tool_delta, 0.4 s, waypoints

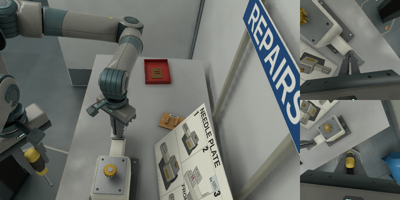R -260 579 285, 0 100 0, -65 0 -76, 29. L -83 745 493, -1 100 0, -80 -1 61, 8. Base. Camera 870, 3 75 66, 100 -4 0

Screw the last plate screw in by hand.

R500499500500500500471 L500500500500500584497 B500500500
